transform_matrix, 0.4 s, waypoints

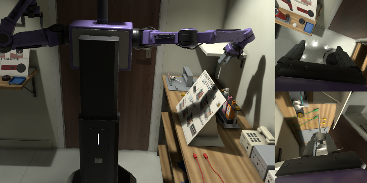R 44 -705 333, 44 31 -84, -29 94 20, 31. L 257 449 453, 41 14 -90, 19 -98 -7, 94. Base. Camera -1521 -147 828, 91 -4 -41, -2 -100 5
right matrix: -0.851 -0.292 0.437 0.044 -0.161 0.936 0.312 -0.705 -0.500 0.195 -0.844 0.333; gripper: 0.031
left matrix: 0.890 0.195 0.412 0.257 0.148 -0.979 0.142 0.449 0.431 -0.065 -0.900 0.453; gripper: 0.094
base: 0.000 0.000 0.000

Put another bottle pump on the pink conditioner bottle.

right matrix: -0.777 0.000 0.630 -0.037 0.001 1.000 0.000 -0.763 -0.630 0.001 -0.777 0.259; gripper: 0.021
left matrix: 0.890 0.195 0.412 0.257 0.148 -0.979 0.142 0.449 0.431 -0.066 -0.900 0.453
